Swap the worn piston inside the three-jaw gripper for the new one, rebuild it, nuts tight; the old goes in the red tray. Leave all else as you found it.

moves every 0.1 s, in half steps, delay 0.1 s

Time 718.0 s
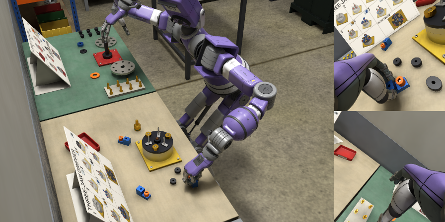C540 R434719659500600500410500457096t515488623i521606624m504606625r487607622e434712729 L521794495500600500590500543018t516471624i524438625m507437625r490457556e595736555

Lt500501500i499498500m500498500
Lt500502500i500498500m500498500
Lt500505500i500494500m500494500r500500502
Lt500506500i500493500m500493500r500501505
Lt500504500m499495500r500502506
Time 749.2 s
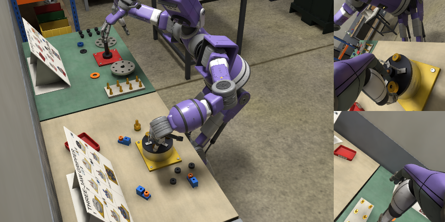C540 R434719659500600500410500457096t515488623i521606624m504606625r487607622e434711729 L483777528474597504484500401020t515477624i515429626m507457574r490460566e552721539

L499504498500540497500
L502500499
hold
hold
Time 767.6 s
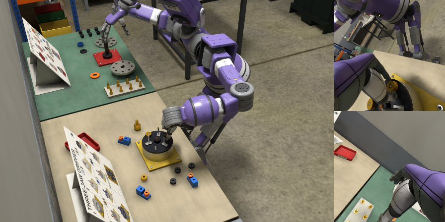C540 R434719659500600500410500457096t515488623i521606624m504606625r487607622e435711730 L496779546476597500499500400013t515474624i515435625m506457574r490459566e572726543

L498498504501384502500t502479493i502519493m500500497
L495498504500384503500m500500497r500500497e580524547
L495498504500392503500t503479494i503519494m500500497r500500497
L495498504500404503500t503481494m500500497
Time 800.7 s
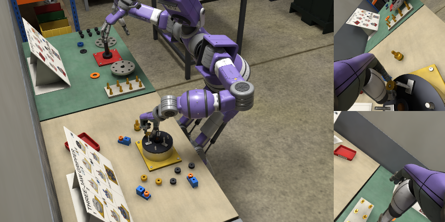C540 R434719659500600500410500457096t515488623i521606624m504606625r487607622e434711730 L474779549485597482574499433010t514471624i515436625m507456566r490459558e571725542

L497500500500414500500m500499498r500499499
L497500500501416502500
L497498500500410503500
Re502500499 L496498498498406501500m500499499r500499499e443482486
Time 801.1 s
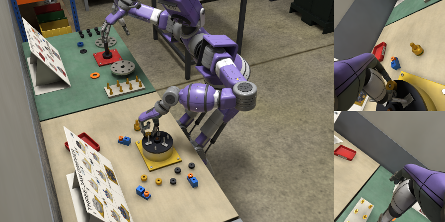C540 R434719659500600500410500457096t515488623i521606624m504606625r487607622e434711729 L474779549498597476599499488011t515471624i515436625m507456563r490458556e572726543

L496500498498398501500
L496498498499388498500
L496500495499378498500e368470494
L496498495497374500500
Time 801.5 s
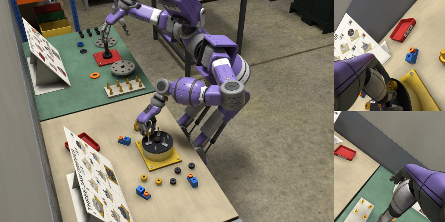C540 R434719659500600500410500457096t515488623i521606624m504606625r487607622e435711729 L474779549514597480583499555011t515471624i515436625m507455562r490457556e556722540

L498498494497374500500e376480514
L499500496499374498500e389468524
L499500496500374497500e399444533
L501498494499372498500e418450534
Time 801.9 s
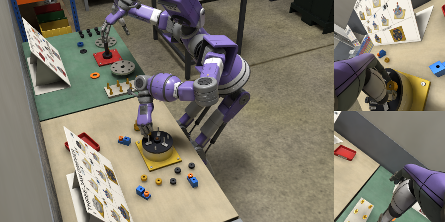C540 R434719659500600500410500457096t515488623i521606624m504606625r487607622e434711729 L474779548524597498510500599011t515472624i515437625m507455562r490457555e531717542

L501498494497394500500e443470527
L500498497500440500500
L499498498500480500500
hold
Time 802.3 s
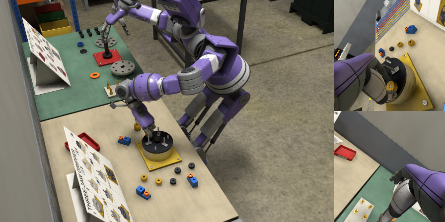C540 R434719659500600500410500457096t515488623i521606624m504606625r487607622e434711729 L474779548520597514442500582011t514472624i515436625m507455562r490457555e519710547

Lt504475491i504523491
Lt502485496i502514496
L500498500500504500500t500497499i500503499
L500496500500512500500t500501500i500499500
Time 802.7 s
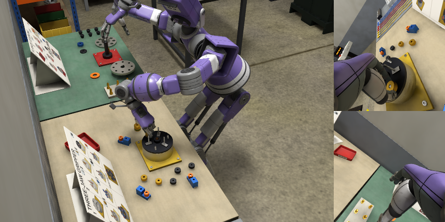C540 R434719659500600500410500457096t515488623i521606624m504606625r487607622e434711729 L474779548520597514442500581012t514472624i515436625m507455562r490457555e519710547

L498494501500522500500t500502500i500499500
L498492501500542500500t500502500i500499500e516484498
L498494504501574502500t500502500i500498500e532482492
L499498506500600500500t500504500i500496500m500501503r500501503
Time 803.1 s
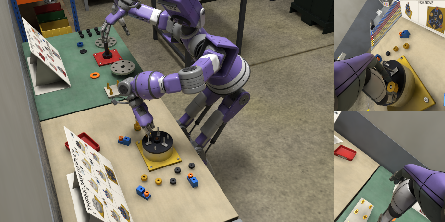C540 R434719659500600500410500457096t515488623i521606624m504606625r487607622e434711729 L474778548523597509462500593016t514475624i515434625m507455562r490457555e520708547

L502498506500610500500t501503500m500502507r500501505
L502500506500614500500i500497500m500501508r500501506e590524472
L502500506501612502500t501500500m499501507r500501506e612546471
L504502505501612502500m499500502r500501505e622564478
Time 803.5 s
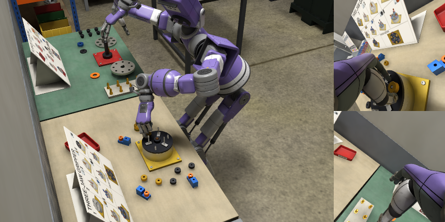C540 R434719659500600500410500457096t515488623i521606624m504606625r487607622e434711729 L474778549523597490539500592020t515478624i515430625m507456570r490458561e534708543

L505500503500612500500m500500502r500501504
L506500501500610500500m500500502
L506502501501606502500
L506502501503602500500m500500502
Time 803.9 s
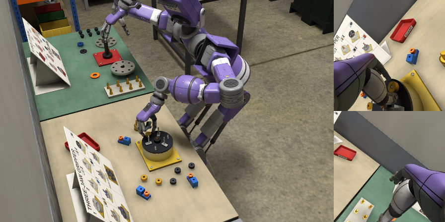C540 R434719659500600500410500457096t515488623i521606624m504606625r487607622e434711729 L474778549510597476593499536020t515478624i515429625m506457573r490460566e559720540

L504502499503592500500
L503502498503586500500
L505502496503584500500
L505500496503584500500
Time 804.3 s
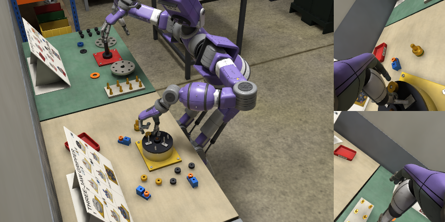C540 R434719659500600500410500457096t515488623i521606624m504606625r487607622e434711729 L474778549494597476596499473019t515477624i515429625m506457574r490460566e572725543

L503500495503586500500
L502500496501590502500
L502500496501598502500
L501500494500604500500
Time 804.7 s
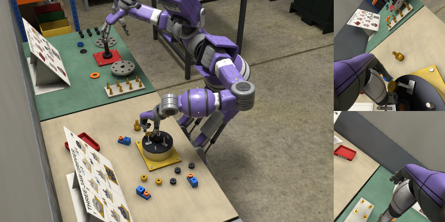C540 R434719659500600500410500457096t515488623i521606624m504606625r487607622e434711729 L475778549481597484562500422020t515477624i515429625m506457574r490460566e570725542

Re500500500 L499500496502608499500e405476486
L499502496502612499500
L498506494500616500500
L499512496499594498500e400494502
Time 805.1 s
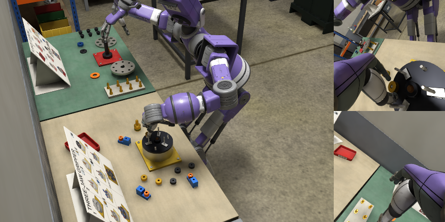C540 R434719659500600500410500457096t515488623i521606624m504606625r487607622e434711729 L475778548475597503489500401019t515477624i515429625m506457574r490460566e553721539

L498508497500550497500e444494503
hold
L502500499499502498500
hold
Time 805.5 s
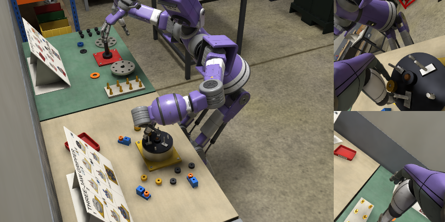C540 R434719659500600500410500457096t515488623i521606624m504606625r487607622e434711729 L474779548477597511458501409019t515477624i515429625m506457574r490460566e540720540

hold
L498500501499498498500t500496500i500505500
L501500502499494498500
L501500502500492500500i500505500
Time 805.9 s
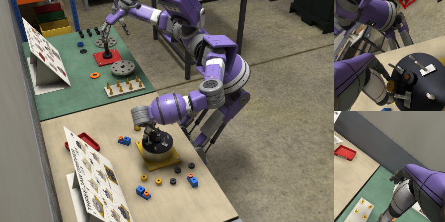C540 R434719659500600500410500457096t515488623i521606624m504606625r487607622e434711729 L474779548478597510458500409017t515476624i515431625m506457574r490460566e540720540

L502500499500492500500t500497500i500505500
L500500500500488500500t500497500i500505500
L498500501500476500500t500500501i500501500
L500500503500444500500t500494499i501509498m500500499r500500499
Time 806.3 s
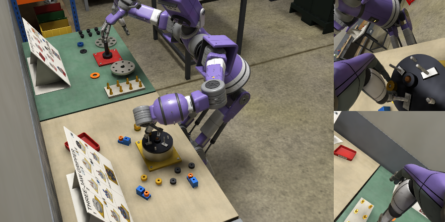C540 R434719659500600500410500457096t515488623i521606624m504606625r487607622e434711729 L474779548477597508466500406013t515473624i515434626m506457574r490460566e542720540

L501500504500410500500t501485496i502516495m500500497r500500497
Re500500500 L501498504498390501500t502481494i503520493e609510506
L501498504500384503500t503480493i504521492m500500497r500500497
L500498503501392502500m500500497r500500497
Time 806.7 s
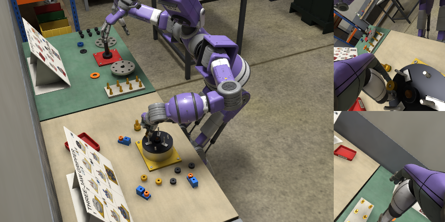C540 R434719659500600500410500457096t515488623i521606624m504606625r487607622e434711729 L474779549477597492528499404010t514472624i515436625m507457571r490460563e557722540

L500498503501398502500m500500497
L500498503498406501500m500500497r500500497
L498498504498410501500
L498498504501414502500t505481494m500500497r500499497
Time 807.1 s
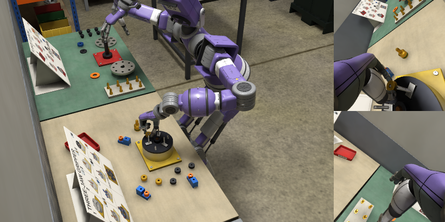C540 R434719659500600500410500457096t515488623i521606624m504606625r487607622e434711729 L474779549487597479584499445010t514471624i517436625m507457568r490459560e572725543

L498500504501412502500
L498500501498412501500i502520493m500500497r500499498
Re502500499 L497498502497406500500e452482487
L496498501499396498500m500499498r500499499
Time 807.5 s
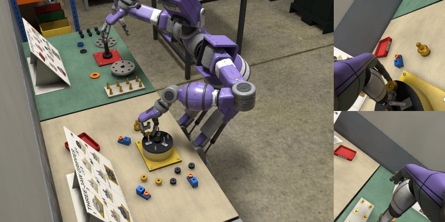C540 R434719659500600500410500457096t515488623i521606624m504606625r487607622e434711729 L474779549501597476600500503010t514471624i516436625m507457564r490458557e571726542

L496498501500388500500e392460486
L496498498498384501500
L496498498497384500500
L496498498498382497500e368478510
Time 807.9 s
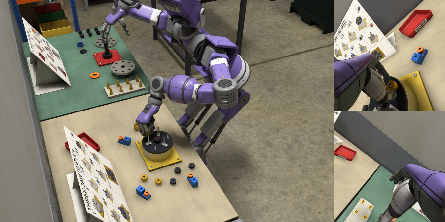C540 R434719659500600500410500457096t515488623i521606624m504606625r487607622e434711729 L474779548517597484568500573011t515472624i516436625m507456563r490458556e553719540

L496498498498384497500
Re501500502 L499500498499384498500e397474525
L500500497499384498500e408462532
L499498496499384498500e423462532
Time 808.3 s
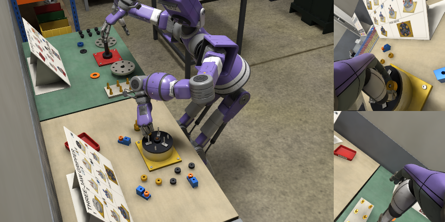C540 R434719659500600500410500457096t515488623i521606624m504606625r487607622e435711729 L474779548524597502494499600011t515471624i516436625m507456563r490457556e530715542

L499498496499400498500
L499498498499442498500t505481494i502520493m500499500r500499499
hold
hold
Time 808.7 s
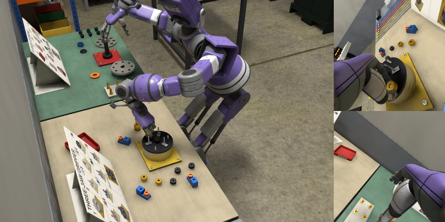C540 R434719659500600500410500457096t515488623i521606624m504606625r487607622e435711729 L474779548520597514442500582011t515472624i515436625m507455563r490457556e520711546

hold
L497498500500502500500t502488497i502512497
L497496500500508500500t500498500i500502500
L497494500500518500500t500501500i500499500e501490502
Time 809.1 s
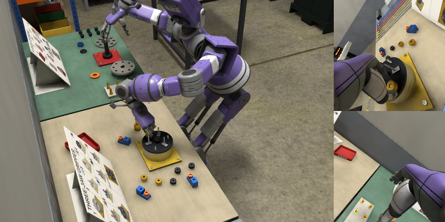C540 R434719659500600500410500457096t515488623i521606624m504606625r487607622e435711729 L474779548520597514443500582012t516472624i515435626m507455563r490457555e519712546

L498492501500532500500t500502500
L497492502500564500500t500502499i500499499
L498496504500594500500t500502500i500498500e546486487
L499498506500610500500t500503500i500496500
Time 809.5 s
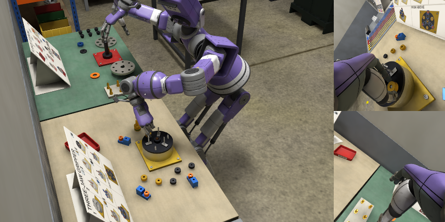C540 R434719659500600500410500457096t515488623i521606624m504606625r487607622e435711729 L473778548523597507474500596015t516474624i515433625m507455563r490457555e522710546

L502500506500612500500m500501501r500501501
L504502505500614500500t499502500m500501505r500502505
L504502505500614500500m500500506r500503506e617550477
L504500505500612500500m500500506r500502507
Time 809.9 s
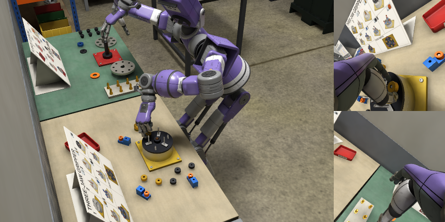C540 R434719659500600500410500457096t515488623i521606624m504606625r487607622e435711730 L474778549521597487552500586019t516477624i515429626m507456566r490458558e538710542

L506500501500612500500m500500506r500501506
L506498501501608502500m500501504
L507500499501602502500m499501503
L506502498503596500500r500500501
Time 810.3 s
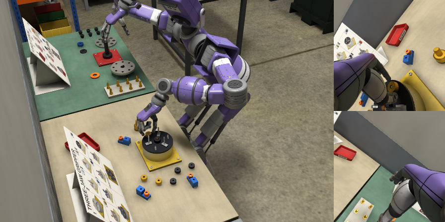C540 R434719659500600500410500457096t515488623i521606624m504606625r487607622e435711730 L474777549507597475597499525020t515477624i515429626m507456572r490460565e562721541

L503502498503592500500m500500502
L503500498503588500500
L505500496503586500500t500501501
L503500495503584500500
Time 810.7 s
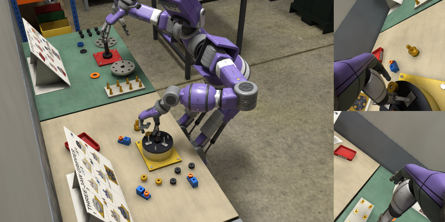C540 R434719659500600500410500457096t515488623i521606624m504606625r487607622e435711730 L474778549491597476592499461019t515477624i515429626m507457574r490460566e573726543

L501500494503588500500
L502500496503596500500
L502500496503602500500
L501500494500606500500e408476486
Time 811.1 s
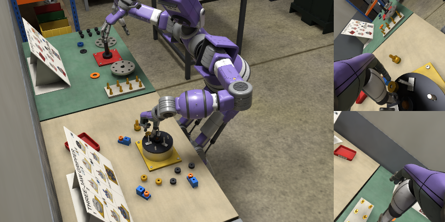C540 R434719659500600500410500457096t515488623i521606624m504606625r487607622e435711729 L475777549479597488551500414020t515478625i515429626m507457575r490460566e568724542

L498502494500614500500
L499506496500614500500e386482498
L500510497500602497500
L499506498500560497500
